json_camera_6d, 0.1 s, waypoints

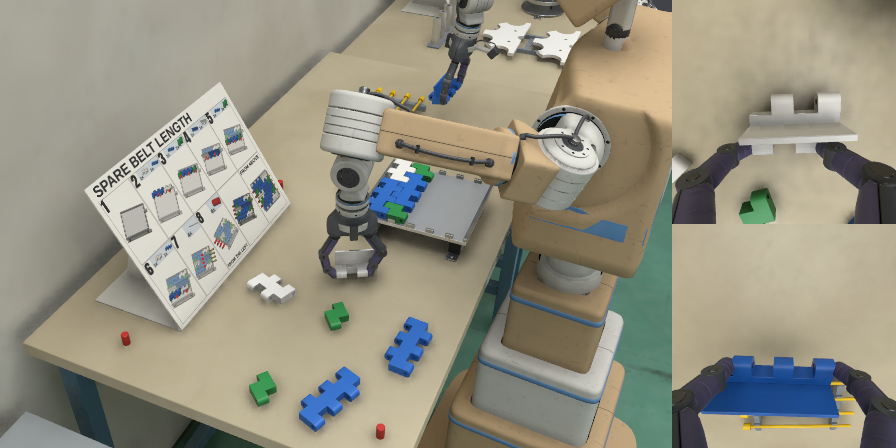R 282 -327 1819, -11 75 66, -47 54 -69, 92, tips 0 -55 146, 0 54 147. L 30 89 1425, 0 79 61, 100 -5 6, 51, tips 0 34 145, 0 -33 146. Base. Camera 1830, 0 -79 -61
{"right": {"position": [0.282, -0.327, 1.819], "rotation": [0.875, 0.385, -0.293, -0.471, 0.543, -0.695], "gripper": 0.092, "thumb": [0.000, -0.055, 0.146], "index": [0.000, 0.054, 0.147]}, "left": {"position": [0.030, 0.089, 1.425], "rotation": [-0.078, -0.612, 0.787, 0.997, -0.052, 0.058], "gripper": 0.051, "thumb": [0.000, 0.034, 0.145], "index": [0.000, -0.033, 0.146]}, "base": [0.000, 0.000, 0.000]}

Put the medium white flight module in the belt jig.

{"right": {"position": [0.283, -0.328, 1.820], "rotation": [0.875, 0.386, -0.292, -0.471, 0.543, -0.695], "gripper": 0.077, "thumb": [0.000, -0.028, 0.145], "index": [0.000, 0.016, 0.142]}, "left": {"position": [0.042, 0.050, 1.405], "rotation": [-0.168, -0.606, 0.777, 0.986, -0.106, 0.130], "gripper": 0.036, "thumb": [0.000, 0.013, 0.140], "index": [0.000, -0.001, 0.136]}, "base": [0.000, 0.000, 0.001]}
